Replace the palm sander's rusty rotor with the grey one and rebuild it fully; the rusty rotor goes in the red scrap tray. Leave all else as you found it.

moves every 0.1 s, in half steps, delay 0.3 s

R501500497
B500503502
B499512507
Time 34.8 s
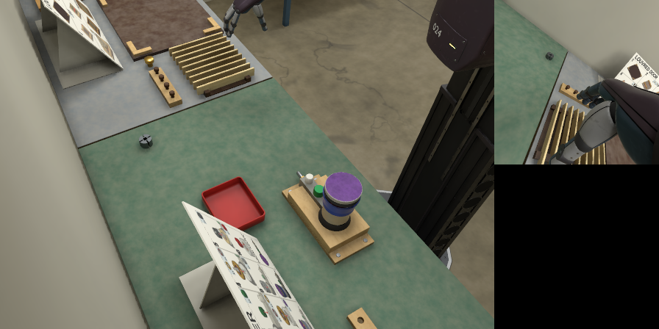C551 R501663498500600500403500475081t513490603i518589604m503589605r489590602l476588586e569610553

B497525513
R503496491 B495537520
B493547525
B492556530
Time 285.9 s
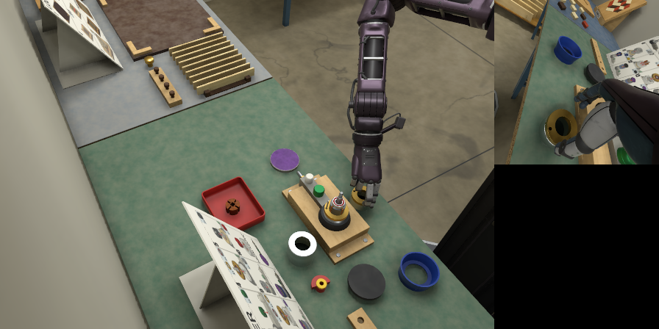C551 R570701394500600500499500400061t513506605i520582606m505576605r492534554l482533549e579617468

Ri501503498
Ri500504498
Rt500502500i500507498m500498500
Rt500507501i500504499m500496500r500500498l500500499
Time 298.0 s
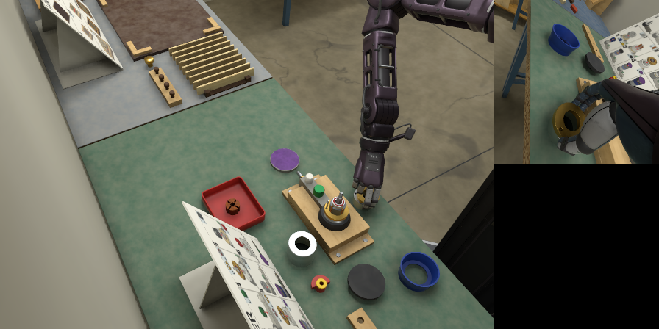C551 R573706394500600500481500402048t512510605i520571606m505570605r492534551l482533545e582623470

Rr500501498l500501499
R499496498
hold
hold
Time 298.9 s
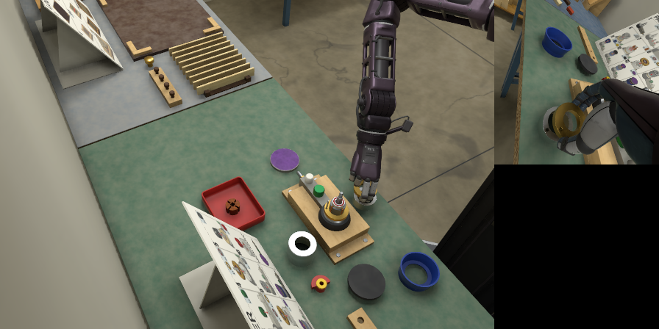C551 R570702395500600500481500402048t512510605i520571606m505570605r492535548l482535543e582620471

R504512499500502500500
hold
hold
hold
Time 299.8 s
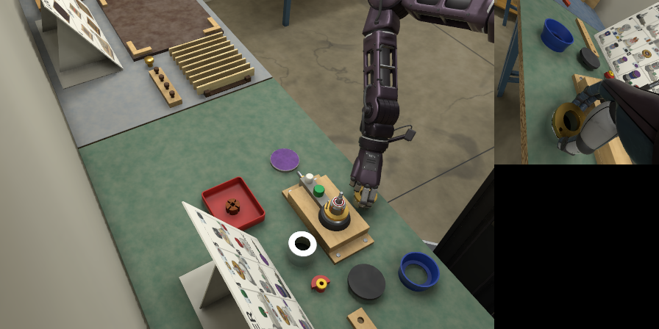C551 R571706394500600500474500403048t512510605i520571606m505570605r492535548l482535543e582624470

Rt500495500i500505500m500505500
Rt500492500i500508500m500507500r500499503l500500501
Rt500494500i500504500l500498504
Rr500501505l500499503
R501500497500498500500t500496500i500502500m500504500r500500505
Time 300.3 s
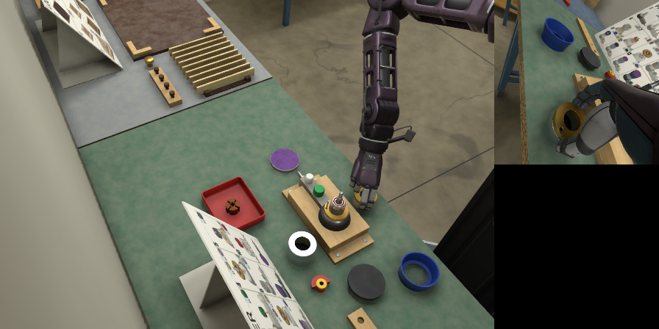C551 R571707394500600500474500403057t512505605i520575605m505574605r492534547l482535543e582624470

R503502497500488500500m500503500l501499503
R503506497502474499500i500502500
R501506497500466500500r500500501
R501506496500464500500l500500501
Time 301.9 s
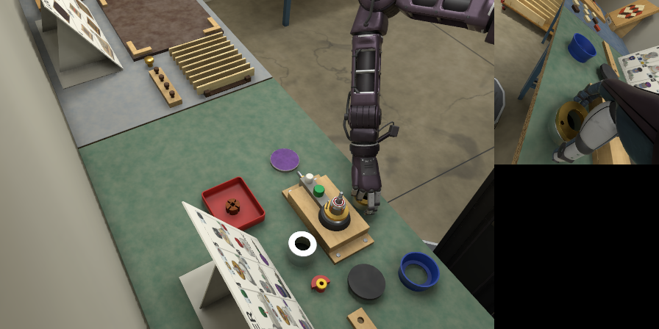C551 R572709393500600500509500400071t512497605i520580606m505581605r492534555l482532550e574618462

Rt500504500i500496500m500495500
Rt500504500i500496500m500495500
Rt500504500i500496500m500495500
Rt500504500i500496500m500495500
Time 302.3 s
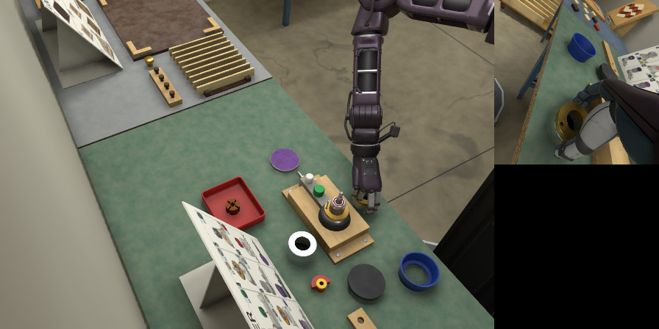C551 R572709393500600500508500400061t512502605i520576606m505575605r492534555l482532550e574618462

Rt500499500i500496500m500495500
Ri500496500m500495500
Ri500495500m500495500
Ri500495500m500501500
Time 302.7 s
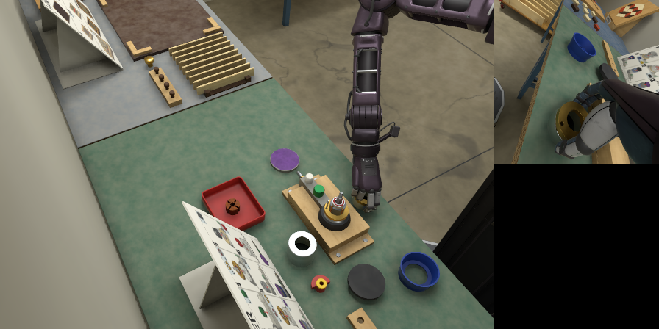C551 R572709394500600500508500400052t512505605i520571606m505569605r492534555l482532550e574618462

Ri500495500m500501500
Rt500503500i500499499m500497499
Rt501509500i500496499m500494499r500500499l500501499
Rt501514499i499494499m500492498r500500497l501500498
Rt501513500i499493500l501500498
Rt501514499i499491499m500491498l501500498
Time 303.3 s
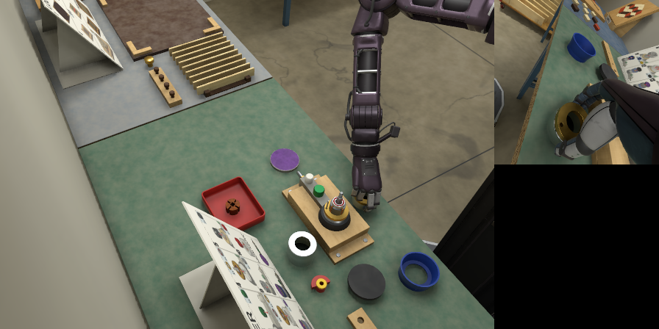C551 R572709393500600500508500400050t512504605i520567605m505566605r492534555l482532550e574618462

R503498497t501513499i499491499m500491499r500500498l500500498e507506508
Rt501514499r500500498l500500498e507506508
R504496499m500492498r500500498l500500498
R504486499i500492499r500500498l500500498e510502512
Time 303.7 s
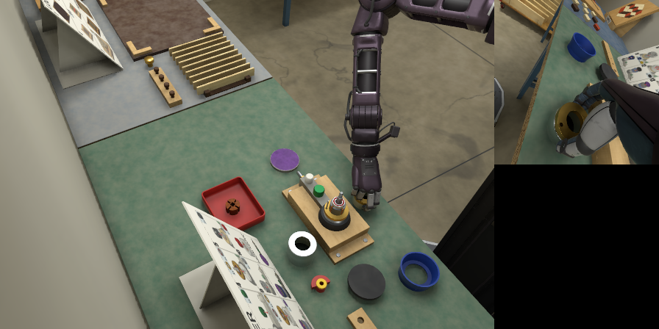C551 R572709393500600500508500400046t512506605i520565605m505565605r492534552l483533547e574618462

R503468497500498500500e517498522
R503438497500496500500i499492499r500501498l500501499
R501406497500494500500
R501386497500492500500
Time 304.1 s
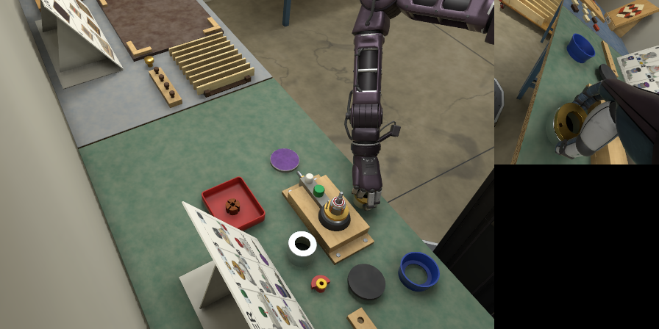C551 R572708393500600500508500400047t512505604i520565605m506564605r492534549l482533545e575619464

R501382497500490500500
R493382490500490500500r499501499l500501499
R479388480500488500500
R456414460500486500500
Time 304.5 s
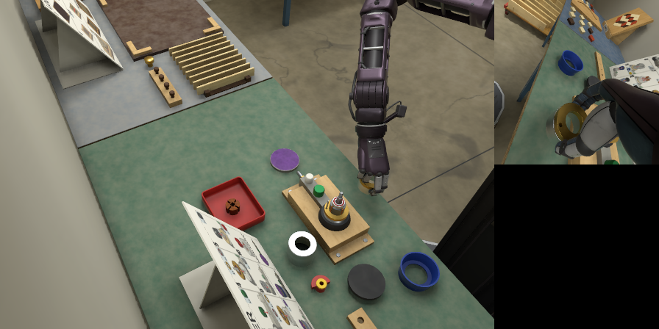C551 R572690393500600500512500401047t513505604i520565605m506564605r492535548l482534544e581615470

R430442440500482500500
R415470426500482500500
R414490427500482500500e432490413
R436514445501488502500
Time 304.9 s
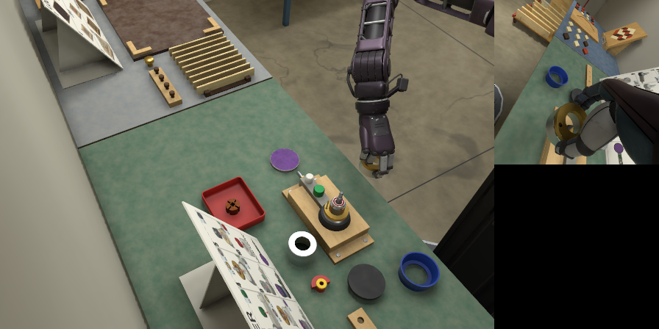C551 R564671387499600500522500403047t513505604i520565605m506564605r491535547l482535543e579609469

R462528468501494502500
R486526488501498502500
R497510497
hold
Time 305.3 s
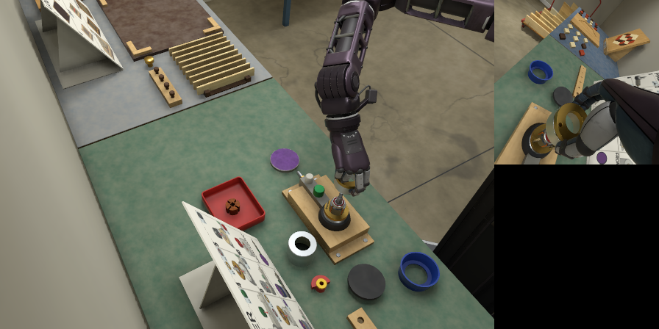C551 R551671377500600500531500405047t513505604i520565605m506564605r491535547l482535543e570608457

hold
hold
hold
R504516499501498502500
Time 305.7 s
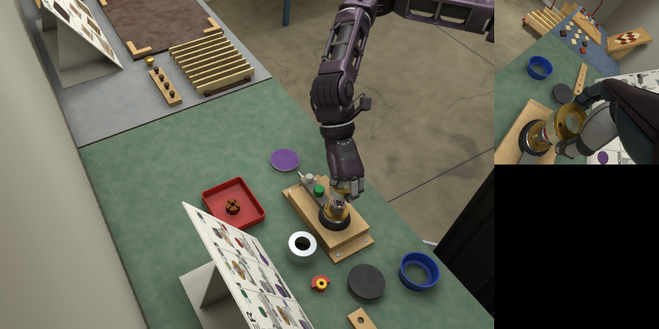C551 R550674376499600500531500405047t513505604i520565605m506564605r491535547l482535543e568610454

R503534497499496503500
R503546497499494503500
R503544497
R504528499501496502500
hold
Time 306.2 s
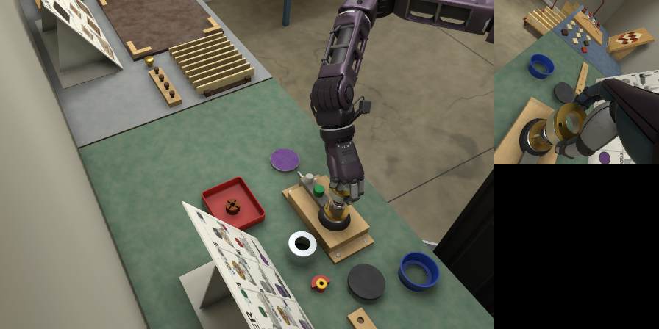C551 R550678376498600500533500406047t513505604i520565605m506564605r491535547l482535543e567612453

R504498499
hold
hold
R502498499
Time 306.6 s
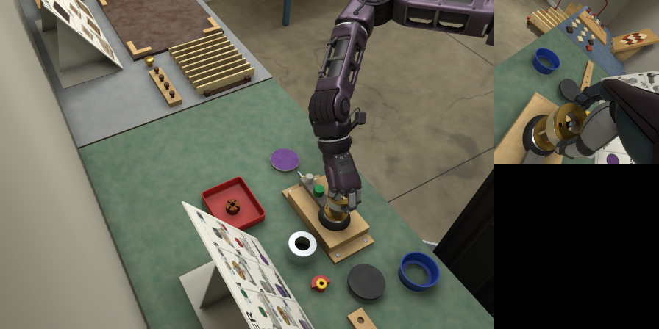C551 R550683376497600500535500406047t513505604i520565605m506564605r491535547l482535543e567614452

R502502499500502500500
R502504499
R502508499
R502508499
R504508499
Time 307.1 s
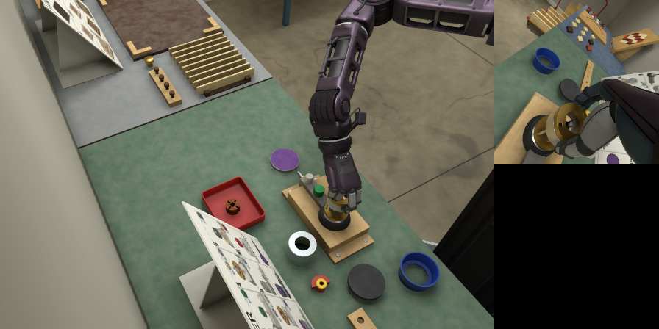C551 R550683376497600499534500406047t513505604i520565605m506564605r491535547l482535543e567614452

R504508499
R502508499
R502506499
R502502499t499516499r500501499
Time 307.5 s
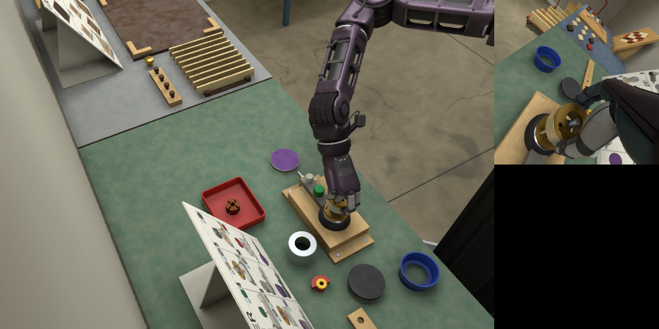C551 R550685376497600499534500406047t513505604i520565605m506564605r491535547l482535543e567615451

hold
hold
hold
R502504499
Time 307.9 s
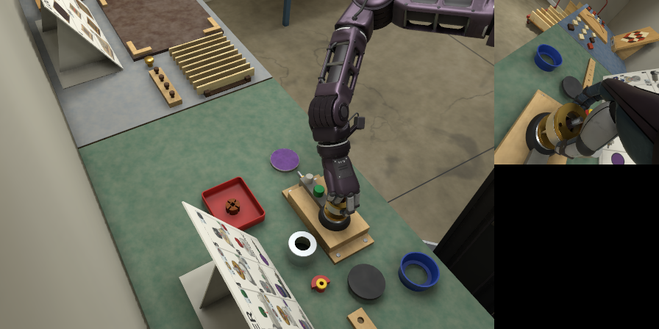C551 R550687376497600500534500406047t512505604i520565605m506564605r491536547l482535543e567616451

R502510499e496498495
R504514499
R503512497
R503508497
R502508499
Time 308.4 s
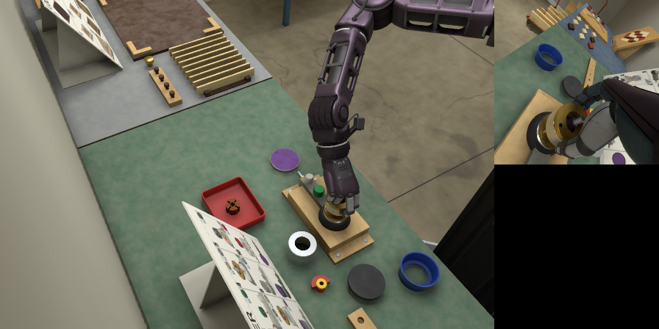C551 R550688376497600500534500406047t512505604i520565605m506564605r491536547l482535543e567616450

R502508499
R502508499
hold
R504500499
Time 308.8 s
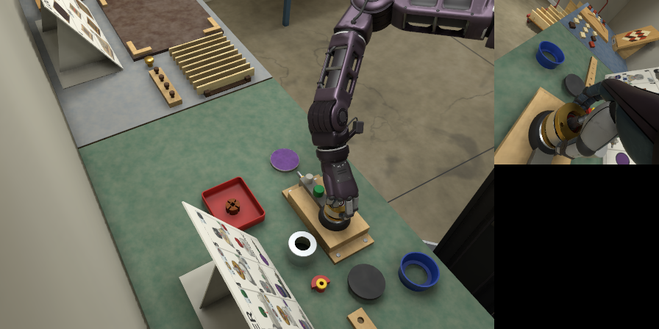C551 R550690376497600499534500406047t512505604i520565605m506564605r491536547l482535543e566617450

Rt502515499m499493498
hold
hold
R502500499t501506500i500501500m500501500r500500501
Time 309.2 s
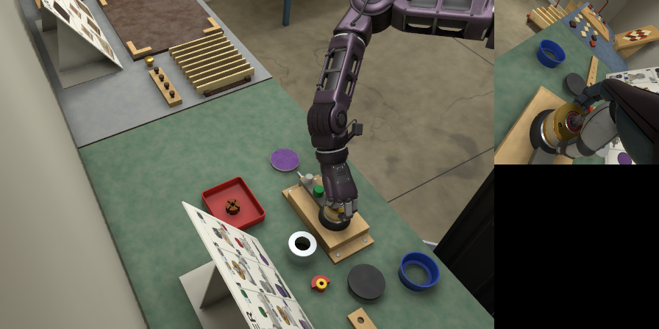C551 R550691376497600499534500406046t511505604i520564605m506564605r491536546l482535543e566617450

Rt500498500i500504500m501504500l500500501
Rt500496500i500505500m501505500
Rt500494500i500506500m500506500
Rt501489500i500512500m500513500r500499502l500500501
Rt501491500i500511500m500512500r500498503
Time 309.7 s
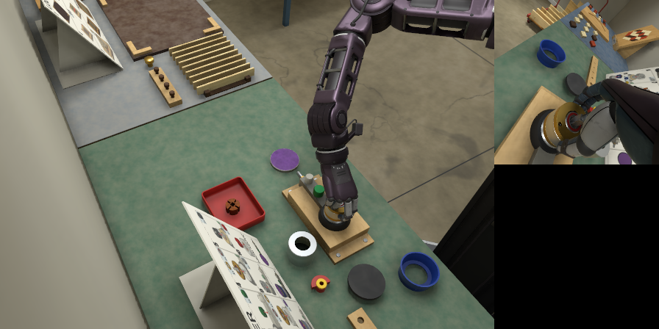C551 R550691376497600499534500406047t511506604i520566605m505565605r491536547l482535543e566617450

Rt501499500m500508500r500497504l501498503
Rr500498503l500499503
R502474499r500499503
R502430499500496500500l500500501
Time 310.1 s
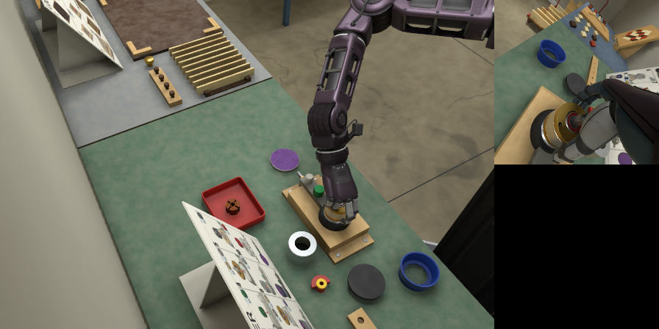C551 R550692376497600500534500406070t512495604i520577606m505577605r492535549l482535544e566617450

R489406487500494500500t500496500i500505500m500505500r500500502l500500501
R466420467502490499500l500500501
R442456445501488497500i500503500l500500501e469490430
R420494427501486497500m500501500r500501501l500500501e462510395
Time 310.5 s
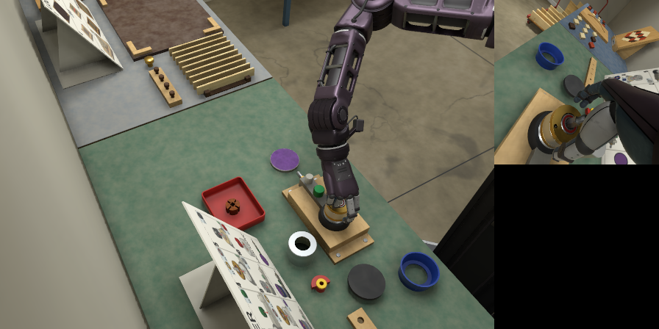C551 R550684376497600499536500407069t512498605i520580605m505580605r492533553l482533547e567613451

R422530428501488497500e471530390
R437560440500488500500r500501501l500500501e480550393
R460580460500490500500r500500501e492558408
R478594478500492500500
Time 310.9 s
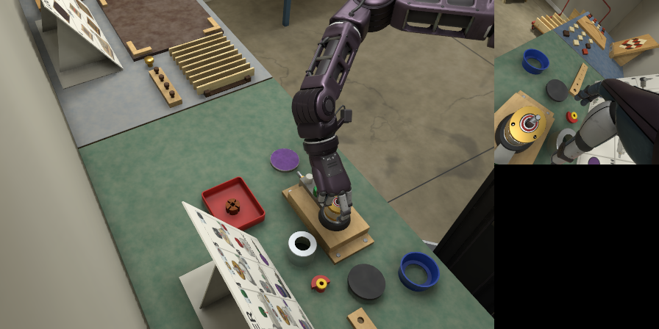C551 R538677366499600500543500410078t512494605i520584605m505584605r492533555l482533549e561615434

R493580490l501499501
R499548498501498502500
hold
hold
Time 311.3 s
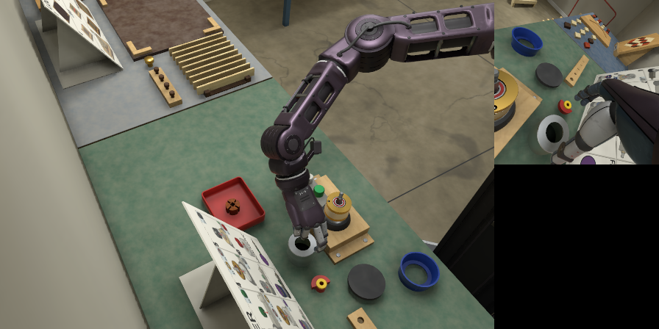C551 R530692358501600500549500413078t512494605i520584605m505584605r492534556l482533550e560626419

hold
hold
R502518499
R502536499
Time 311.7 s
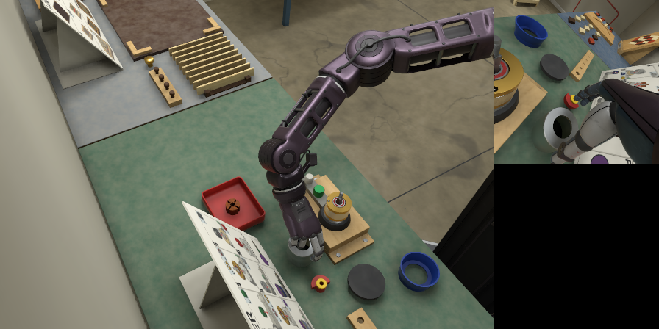C551 R530696358500600500549500413078t512494605i520584605m505584605r492534556l482532550e561627419

R502542499
R501532497
R504518499
hold
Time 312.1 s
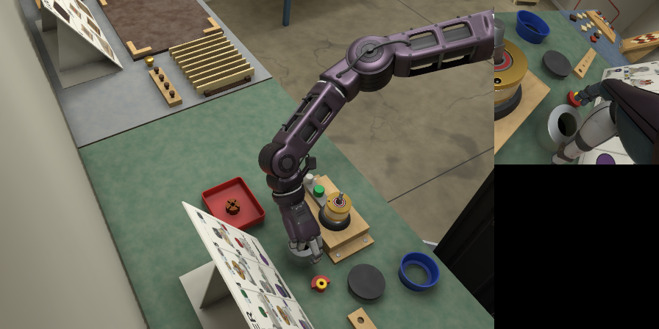C551 R530700358500600500549500413078t512494605i520584605m505584605r492534556l482532550e561629417

hold
Rt500505500i500495500m500495500
R502500499
Rm500495500
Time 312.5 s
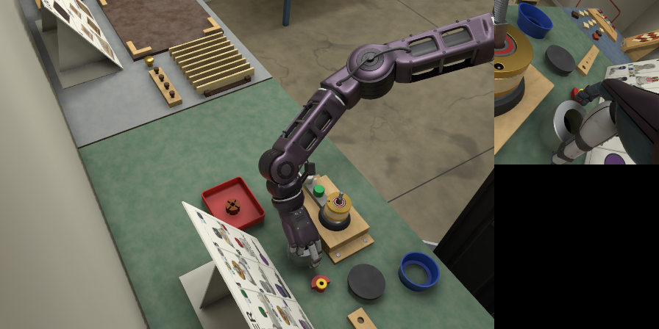C551 R530704358500600500549500413078t512494605i520584605m505584605r492534556l482532550e562632415

Rt500503500i500496500m500495500
Rt500504500i500496500m500495500
Rt500504500i500496500m500495500
Rt500504500i500496500m500495500
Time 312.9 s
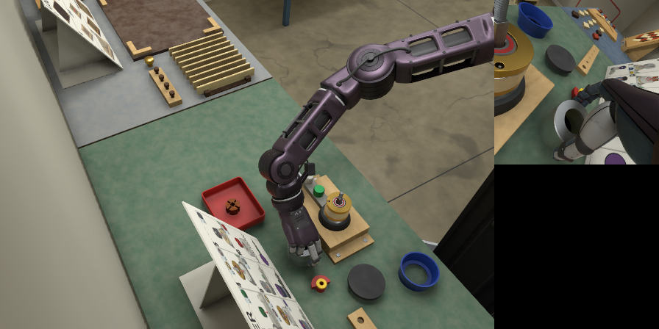C551 R530704358500600500549500413067t512499605i520579606m505579605r492534556l482532550e562632415

Rt500498500i500496500m500495500
Ri500496500m500499500
Rt500502500i500501500
Rt500510500i500498500m500497500r500500499l500500499
Rt501516500i499495500m500494499r500500497l500500498
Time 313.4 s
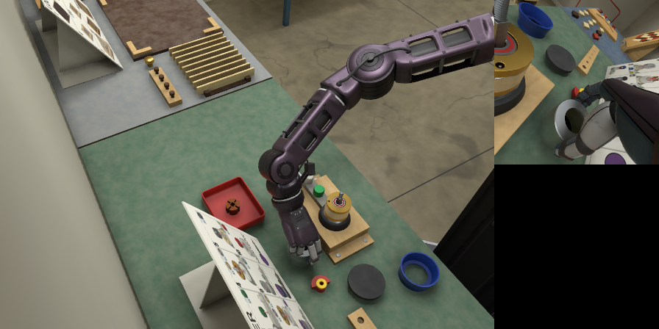C551 R530704358500600500549500413059t512501605i520573606m505572605r492534556l482532550e562632415

Rt501516500i499493500m500492499l501500498
Rt501516500i499492500m500491499l501500498
Rr500500498l501500498
Rr500500498l500500498
Rt500516499r500500498l500500498
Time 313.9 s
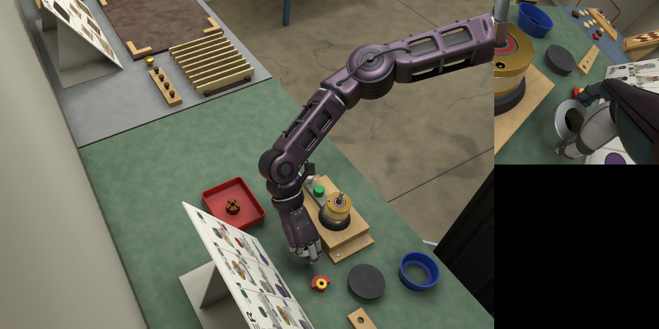C551 R530704358500600500549500413056t513504605i520572606m505572605r492534553l483533547e562632415

hold
Rr500500498l500500498
R502496499
R502488499501498502500
R502474499501496502500r500501498l500501499
R502446499500490500500
R504414499500480500500e486450509
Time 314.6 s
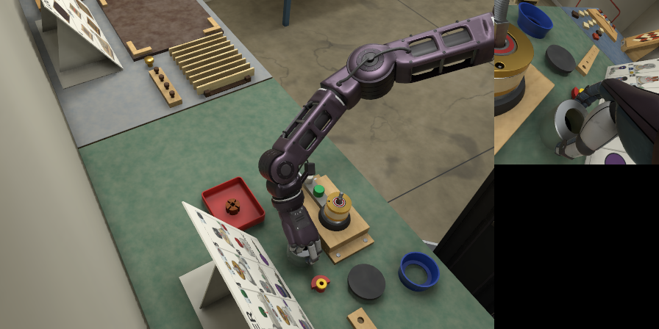C551 R530704358500600500549500413056t513504605i520572606m505572605r492533549l482533545e562632415

R502390499500472500500e487436506
R504380499500468500500e487434498
R509380503500466500500i500493500r499501499l500501499e489438499
R519386513500464500500e493438511
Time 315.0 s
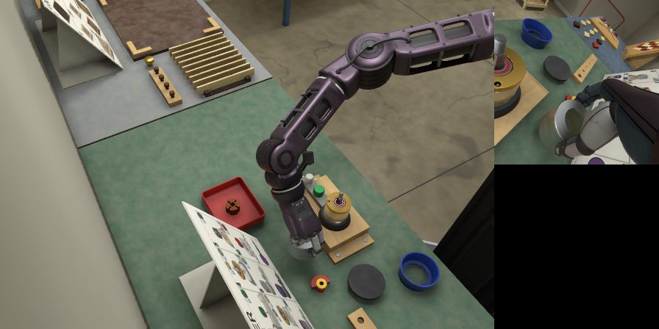C551 R530692358499600500557501418056t512504605i520572606m505572605r492534548l482534544e561627417

R529404524502462499500e494434514
R538436534502460499500
R546464540502458499500
R553482548501458497500e505444530
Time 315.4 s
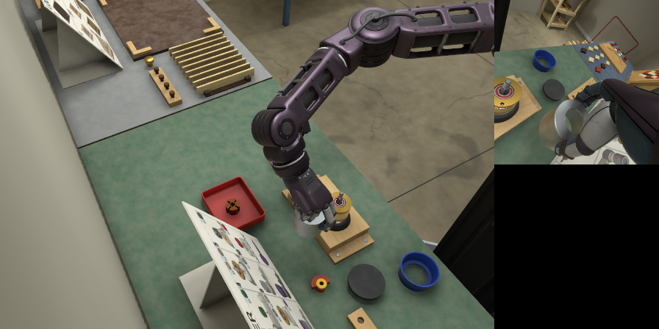C551 R532670360499600500574501432056t512504605i520572606m505572605r491535547l482535543e559615418

R561492552501458497500e507448534
R564496557499458498500e509456541
R558508551500462500500e508478537
R541524537500474500500
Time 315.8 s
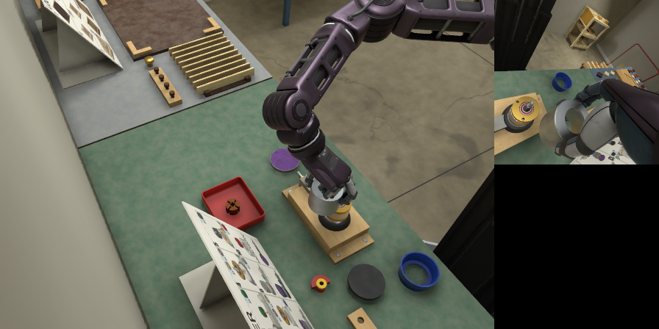C551 R540664368499600500589501455056t512504605i520572606m505572605r491535547l482535543e559604423

R525530519502484499500
hold
hold
hold
